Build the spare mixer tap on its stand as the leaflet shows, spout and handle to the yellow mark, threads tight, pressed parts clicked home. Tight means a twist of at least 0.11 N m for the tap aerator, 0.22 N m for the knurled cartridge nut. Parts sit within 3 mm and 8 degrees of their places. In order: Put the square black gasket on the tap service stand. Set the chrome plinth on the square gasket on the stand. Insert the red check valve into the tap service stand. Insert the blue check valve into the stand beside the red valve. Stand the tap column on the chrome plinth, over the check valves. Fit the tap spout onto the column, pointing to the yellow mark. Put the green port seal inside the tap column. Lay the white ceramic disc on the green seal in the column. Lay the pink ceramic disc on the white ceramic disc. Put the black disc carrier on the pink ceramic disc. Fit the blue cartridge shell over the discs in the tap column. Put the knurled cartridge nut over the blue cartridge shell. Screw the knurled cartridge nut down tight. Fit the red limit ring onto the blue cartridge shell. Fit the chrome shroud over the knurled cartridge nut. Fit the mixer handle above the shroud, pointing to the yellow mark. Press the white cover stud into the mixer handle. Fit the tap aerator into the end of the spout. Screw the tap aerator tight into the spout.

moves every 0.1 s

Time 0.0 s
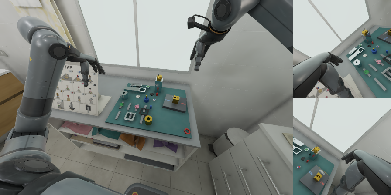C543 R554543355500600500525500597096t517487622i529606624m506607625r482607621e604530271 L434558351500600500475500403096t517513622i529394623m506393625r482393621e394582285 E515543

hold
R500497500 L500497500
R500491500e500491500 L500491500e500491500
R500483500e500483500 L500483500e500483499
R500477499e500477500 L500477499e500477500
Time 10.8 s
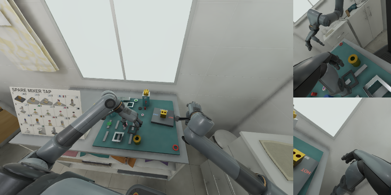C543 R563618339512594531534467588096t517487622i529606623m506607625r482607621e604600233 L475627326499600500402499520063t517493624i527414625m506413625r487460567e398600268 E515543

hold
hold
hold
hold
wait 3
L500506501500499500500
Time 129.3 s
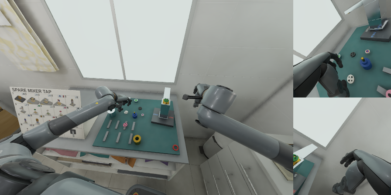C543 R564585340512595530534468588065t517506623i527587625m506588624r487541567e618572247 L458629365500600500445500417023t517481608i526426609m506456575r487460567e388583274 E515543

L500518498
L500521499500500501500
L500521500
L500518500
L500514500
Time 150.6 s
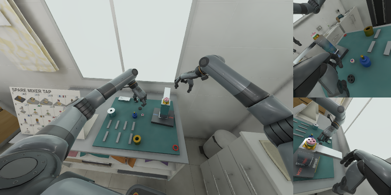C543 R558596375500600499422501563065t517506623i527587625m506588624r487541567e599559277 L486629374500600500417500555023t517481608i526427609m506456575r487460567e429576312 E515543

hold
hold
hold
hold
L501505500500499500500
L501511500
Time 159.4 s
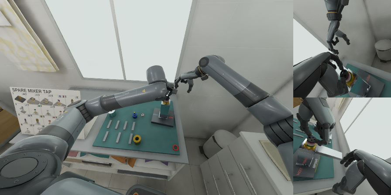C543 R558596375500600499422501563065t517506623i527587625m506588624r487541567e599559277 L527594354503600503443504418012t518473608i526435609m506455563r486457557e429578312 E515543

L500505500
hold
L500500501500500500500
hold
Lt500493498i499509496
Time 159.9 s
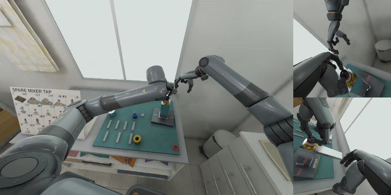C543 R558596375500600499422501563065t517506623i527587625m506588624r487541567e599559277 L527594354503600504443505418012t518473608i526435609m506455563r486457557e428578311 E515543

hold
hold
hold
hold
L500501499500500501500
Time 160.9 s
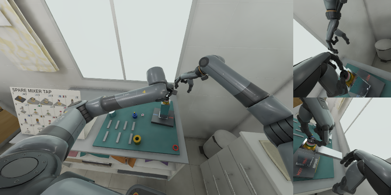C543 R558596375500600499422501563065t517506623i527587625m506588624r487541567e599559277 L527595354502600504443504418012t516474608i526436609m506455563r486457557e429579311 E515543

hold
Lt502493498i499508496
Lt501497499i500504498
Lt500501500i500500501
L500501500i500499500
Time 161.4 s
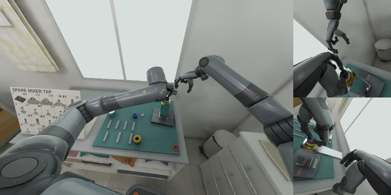C543 R558596375500600499422501563065t517506623i527587625m506588624r487541567e599559277 L527595354502600504443504418012t516474608i526436610m506455563r486457557e429579311 E515543

Lt500502500i500498500
Lt500503501i500497500
Lt500504500i500496500
Lt501506500i501492500m500501505r500502504
L499498500m500502507r500501505
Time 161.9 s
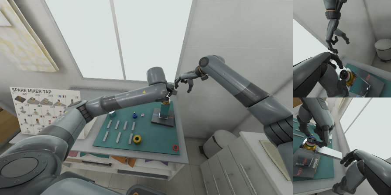C543 R558596375500600499422501563065t517506623i527587625m506588624r487541567e599559277 L527595354502600503443504418021t517480608i526429610m506456565r487458558e429579311 E515543

L496493500500498500500m500502508r500501505
L491490500500494500500m500500506r500501505
L478499500500485501500m500499505r500501505
L463512500499476501500r500501504
L453523500499470500500
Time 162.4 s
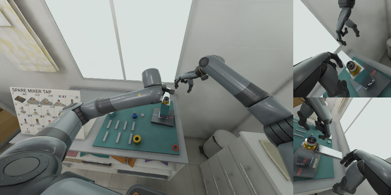C543 R558596375500600499422501563065t517506623i527587625m506588624r487541567e598559277 L518595354501600503462503408024t517482608i526426609m506456574r487459565e424580309 E515543

L448529501499466501500
L446532501498464501500
L447531501498465501500e480512481
L447531501499465501500e482511481
L449530501499466501500e485512482
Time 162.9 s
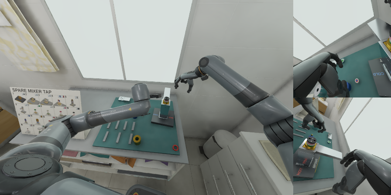C543 R558596375500600499422501563065t517506623i527587625m506588624r487541567e599559277 L487613354500600501531501405024t517482608i526426609m506456574r487459566e413587299 E515543

L460527500499474501500
L474521500499483501500
L487513500500491501500
hold
hold
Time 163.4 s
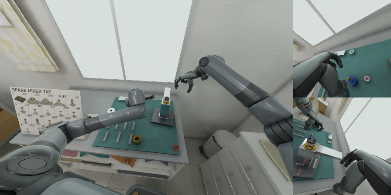C543 R558595375500600499422501563065t517506623i527587625m506588624r487541567e599559277 L477620354499600500551501414024t517482608i526426609m506456575r487459566e410591294 E515543

hold
hold
Lt500501503i500497505m500500504
Lt500509511i501487513m500498521
Lt500521515i502475515m500477542
Lt500527511i502473508m500445544
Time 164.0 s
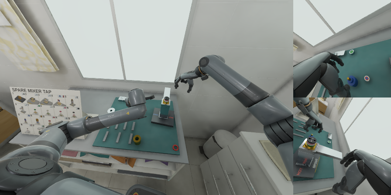C543 R558595375500600499422501563065t517506623i527587625m506588624r487541567e599559277 L477620354499600500551501414052t517495622i528405625m506447607r487459566e410591294 E515543

Lt500522504m500446529
Lt500512499i501493498m500459509
Lt500505499m500480500
hold
L500501500t500499501i500503501m500503500
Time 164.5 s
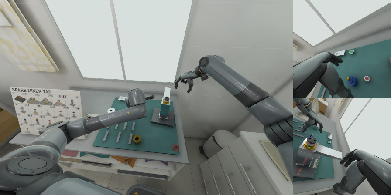C543 R558596375500600499422501563065t517506623i527587625m506588624r487541567e599559277 L477620354499600500551501414096t517512622i529394623m506393625r487459566e410591294 E515543

L500507500t500493502i499508502m500511500
L500513500500500499500t500489502i499512501m500512500
L500512500t500486501i499510500m500511500
L500508500t500490500i499506498m500511499
L500505500i499506499m500512500
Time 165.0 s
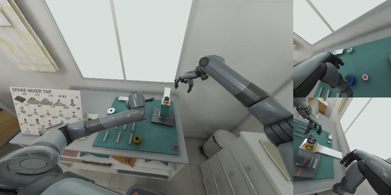C543 R558595375500600499422501563065t517506623i527587625m506588624r487541567e599559277 L477625355500600500551500414070t517497626i528409625m506412624r487459566e410592292 E515543

L500505499i499510500m500505500
L500506499t500498498i499505500m500505500
L500508500t500492499i500505500
L500515500t500498500i500500499
L500523500t500495500i500504500m500504500r500500499
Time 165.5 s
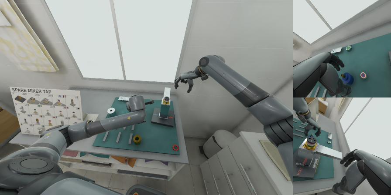C543 R558595375500600499422501563065t517506623i527587625m506588624r487541567e599559277 L477631354500600500551500414058t517492624i527417624m506418624r487459566e409593291 E515543

L500521500t500497500i500502500m500501500r500500501e499502496
L500515500t500496500m500501500
L500507500t500491500i500504500m500502500r500500499
Lt500499500i500499500m500499500r500501500
Li500499500
Lr500500501
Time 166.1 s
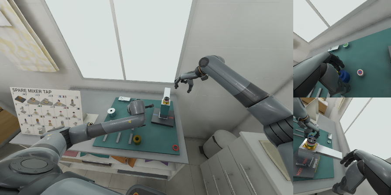C543 R558596375500600499422501563065t517506623i527587625m506588624r487541567e599559277 L477637354500600500551501414052t517488624i527419625m506419624r487460567e410595290 E515543

hold
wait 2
Lt500494500i500505500m500505500
hold
Lm500505500
Lt500496500i500505500m500505500
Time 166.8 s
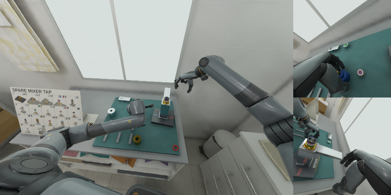C543 R558596375500600499422501563065t517506623i527587625m506588624r487541567e599559277 L477637354500600500551501414043t517483624i526423625m506424624r487460567e410595290 E515543

Lt500496500i500505500m500505500
Li500505500m500505500
Lt500496500i500505500m500505500
Lt500496500i500505500m500505500
Lt500496500i500505500m500505500
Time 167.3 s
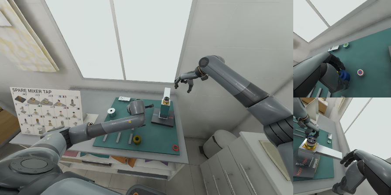C543 R558596375500600499422501563065t517506623i527587625m506588624r487541567e599559277 L477637355500600500551501414030t517478624i526431625m506431625r487460567e410595290 E515543

Lt500496500i500505500m500502500
Lt500499500i500501500
Lt500492498i500503499m500503499r500500499
Lt501485496i500506498m500507497r500500497
Lt501481495i499509498m500509497
Li499509498r500500497
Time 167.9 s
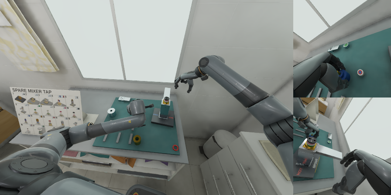C543 R558596375500600499422501563065t517506623i527587625m506588624r487541567e599559277 L477637354500600500551501414026t517475623i525432625m506432624r487460564e410595290 E515543

L501495500i499510498m500509497r500500497
L503487499500502500500t502483496r500500497
L509477499500506500500r500500497
L518468499500512500500r500500497
L527461499500517500500
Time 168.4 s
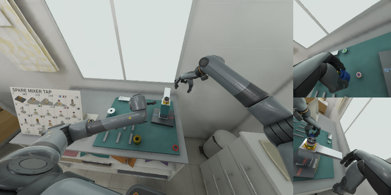C543 R558596375500600499422501563065t517506623i527587625m506588624r487541567e599559277 L483626354500600500539501408026t516476623i525433625m506433624r487460560e410593292 E515543

L532456499500521500500r500499497e508485520
L535454499499523500500e510482522
L535452499499523500500e514482522
L536452498500523499500r500499499e516483521
L535453498500523499500
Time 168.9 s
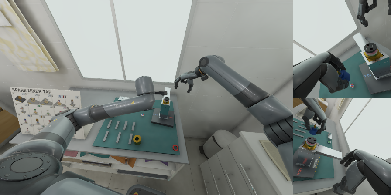C543 R558596375500600499422501563065t517506623i527587625m506588624r487541567e599559277 L502600353500600500498500400026t516476623i525433625m506433624r487458557e417584304 E515543

L537455498500525499500
L541460498500527500500
L543471498500528500500
L542484498500528499500
L535497499500523499500
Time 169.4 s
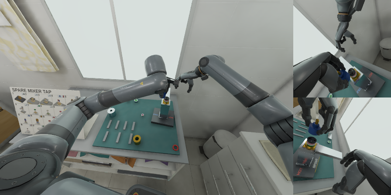C543 R558596375500600499422501563065t517506623i527587625m506588624r487541567e599559277 L524585352500600500449500414026t516476623i525433625m506433624r487458557e429575313 E515543

L524505499500516499500
L513507499500509499500t503482495r500499500
hold
L500502500
hold
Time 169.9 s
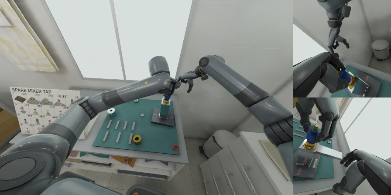C543 R558596375500600499422501563065t517506623i527587625m506588624r487541567e599559277 L529587352500600500440500420026t517475623i525433625m506433624r486457557e433576314 E515543

hold
hold
L499500500500500499500
L498500501500500498500
L498501501500500498500
L499502500
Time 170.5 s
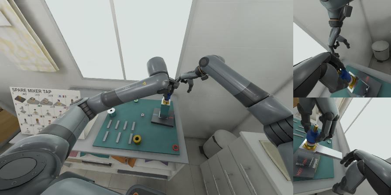C543 R558596375500600499422501563065t517506623i527587625m506588624r487541567e599559277 L528587353502600500440501420025t517475623i525432625m506435624r486457557e432576313 E515543

L500501500500500499500
Lt502483496i499511496m500505498
hold
hold
hold
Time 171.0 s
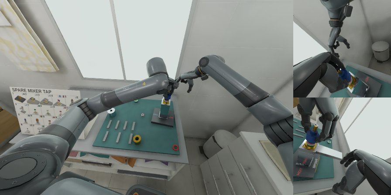C543 R558596375500600499422501563065t517506623i527587625m506588624r487541567e599559277 L528587353503600500440502420024t517475623i525432624m506435623r486457557e431577313 E515543

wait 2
L499500500501500502500
L498500500
L499499500501500502500
L499500500500500501500
L500500500
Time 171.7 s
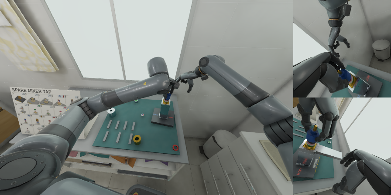C543 R558596375500600499422501563065t517506623i527587625m506588624r487541567e599559277 L528587353500600501440501420024t517475623i525432624m506435623r486457557e432576313 E515543

hold
hold
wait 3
L499500500500500499500
hold
L499500501500500499500
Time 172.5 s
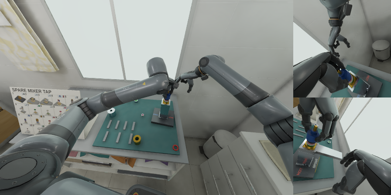C543 R558596375500600499422501563065t517506623i527587625m506588624r487541567e599559277 L528587353501600501440501420024t517475623i525432624m506435623r486457557e431577313 E515543

L500501500
L500503500
L500505500
L500505500
L500505499
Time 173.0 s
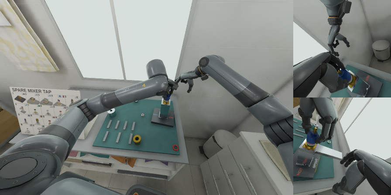C543 R558596375500600499422501563065t517506623i527587625m506588624r487541567e599559277 L528589353502600501440502420024t517475623i525432624m506435623r486457557e431577312 E515543

L500505499
L500505500
L500505500
L500505500
L500505500
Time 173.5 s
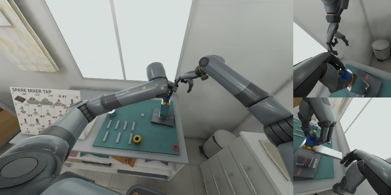C543 R558596375500600499422501563065t517506623i527587625m506588624r487541567e599559277 L528592353502600501440502420024t517475623i525432624m506435623r486457557e430579312 E515543

L500505500
L500505499
L500504499
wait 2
Rt500503500i500499500m500499500 Lt501491499i500506499m500502500
Rt500507500i500497500m500497500r500500498 L499500500t500501500i500501500m500501500
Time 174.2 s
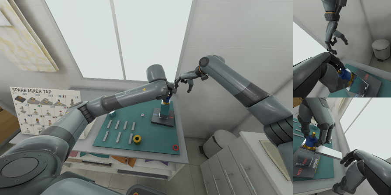C543 R558596375500600499422501563063t517507624i527587625m506587624r487541567e599559277 L528594353502600501440502420025t517475623i525432624m506435624r486457557e430580311 E515543

Rt500502500i500499500m500499500r500499500 Li500499500m500499500
Rt500499500m500499500 Lt500501500i500498500m500498500
Rr500500501 Lt500501500i500498500m500497500
L500500500t500502500i500497500m500497500
Lt500508500i501492500m500490500r500501504
L500498500m500490501r500501505
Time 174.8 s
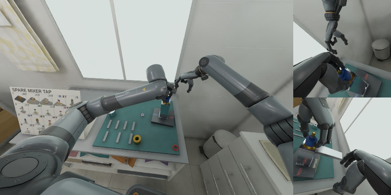C543 R558596375500600499422501563062t517508624i527586625m506586624r487540567e599559277 L527594353502600501440502420038t517481624i526425625m506428624r487458559e430580311 E515543

L500492500501501500500r500501505e498494502
L500483500501503499500r500501505
L500473499502505499500r500501504
R500498499500499500500 L499464500502507498500m500499500r500501504
R499488497500495500500 L493456506503510497500
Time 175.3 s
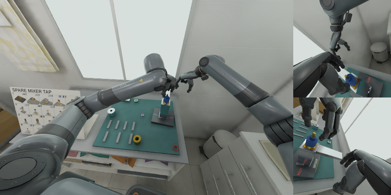C543 R558595375500600499421501561062t517508624i527586625m506586624r487540567e599559277 L527581353504600503433505426047t517485624i526422625m506422625r487459566e429575313 E515543

R498478491500490500500 L485453513505514496500
R494477472500483500500 L473466524505519494500
R490484451500477500500 L462483534505522493500
R489492440500474500500 L456497540505522492500
R487498438499474500500e523506474 L456507540505521492500
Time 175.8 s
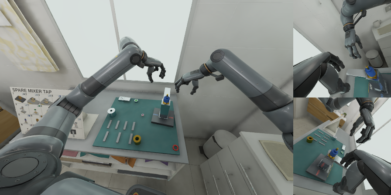C543 R554586354500600501404500528062t517508624i527586625m506586624r487540567e606559270 L510569370519598509413521456047t517485624i526422625m506422625r487459566e418571310 E515543

R478506442499473500500e515507481 L460521537504519492500
R469513448498472500500e506509490 L465532533503517493500
R458520459498472500500 L471542527502515494500
R451526468499473500500 L478546521502513495500
R447529473499474500500 L487541513501510496500
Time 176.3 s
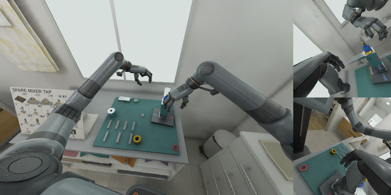C543 R534596330501600500402501478062t517508624i527586625m506586624r487540567e607564267 L495589384533594506407533484047t517485624i526422625m506422625r487459566e416578306 E515543

R447528475499474500500 L495530505501506498500
R448528475499474500500 L499515500501503499500
R448528475500474501500
R447528475500474501500
R448528476500475500500e461508520
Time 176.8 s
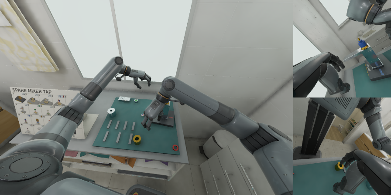C543 R505611317500600500424500435062t517508624i527586625m506586624r487540567e590573279 L494594384535594505407535488047t517485624i526422625m506422625r487459566e417581305 E515543

R449527476500475500500
R452526477500476500500
R463523482500482500500
R476519488500488500500
R489511495
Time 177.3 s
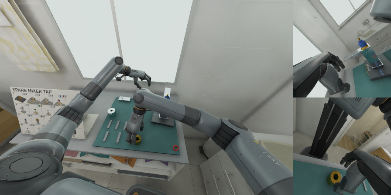C543 R485623308501600499451500413062t517508624i527586625m506586624r487540567e570576286 L494594384534594505407535488047t517485624i526422625m506422625r487459566e417581305 E515543

hold
R501500500
hold
hold
R501506500
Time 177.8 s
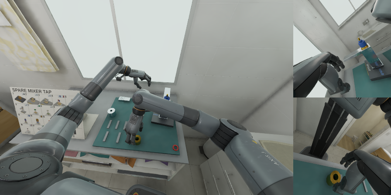C543 R485624308501600499450500413062t517508624i527586625m506586624r487540567e569576286 L494594384534594505407535488047t517485624i526422625m506422625r487459566e417581305 E515543

R501514501
R501520501500500501500
R501523500
R501519500
R500513500
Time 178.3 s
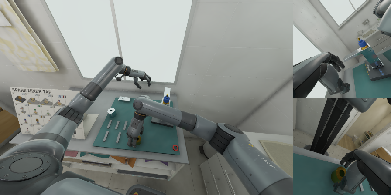C543 R486634308500600499450499413062t517508624i527586625m506586624r487540567e568580284 L494594384534594505407535488047t517485624i526422625m506422625r487459566e417581305 E515543

R500507500
hold
hold
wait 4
Rt500505500i500495500m500495500
hold
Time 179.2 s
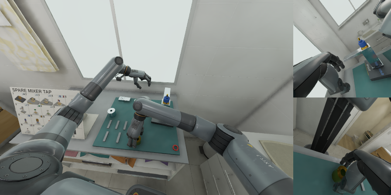C543 R486635308500600499450499413058t517509624i527584625m506584624r487540567e568581284 L494594384534594505407535488047t517485624i526422625m506422625r487459566e417581305 E515543

Rt500505500i500495500m500495500
Rt500505500i500495500m500495500
Ri500495500m500495500
Rt500504500i500495500m500495500
Rt500504500i500495500m500496500
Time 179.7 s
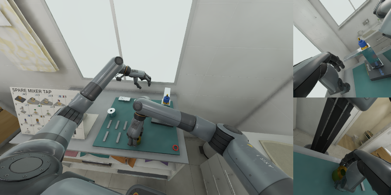C543 R486635308500600499450499413044t517516624i526576625m506576624r487540567e568581284 L494594384534594505407535488047t517485624i526422625m506422625r487459566e417581305 E515543

Rt500504500i500495500m500496500
Rt500504500i500495500m500499500
Rt500504500i500501500m500501500
Rt500503500i500498500m500499500
Rt501512498i500494499m500494499r500500498
Rt502520496i499488498m500489498r500500497
Rt502522494i499487497m500489497
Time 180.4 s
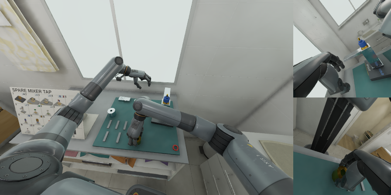C543 R486635308500600499450499413036t517521624i526572625m506573624r487540565e568581284 L494594384534594505407535488047t517485624i526422625m506422625r487459566e417581305 E515543

Rt502523494i499486497m500488497r500500497
Rt502523494m500488496r500500497
hold
Rr500500497
hold
R500496500
